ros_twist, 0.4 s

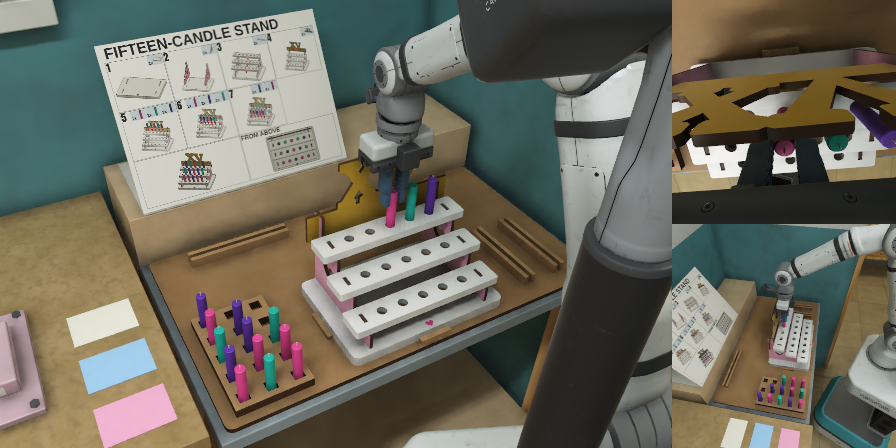R 521 168 1000, 1 0 -100, 40 -92 0, 17. Base. Camera -337 339 1609, 79 -7 -61, -8 -100 1

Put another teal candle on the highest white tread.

twist: {linear: {x: 0.000, y: 0.000, z: 0.002}, angular: {x: 0.00, y: 0.00, z: 0.00}}
gripper: {position: 0.029}
cmd_vel: {linear: {x: 0.000, y: 0.000}, angular: {z: 0.000}}
